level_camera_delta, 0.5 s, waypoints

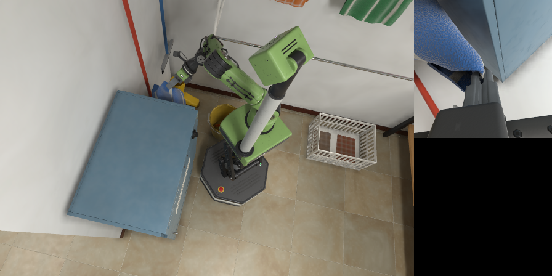R -116 1114 714, -68 68 -27, -25 -56 -79, 4. Camera 2282, 6 93 37, 100 -6 0

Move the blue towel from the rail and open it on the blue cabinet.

R500499500500500500497
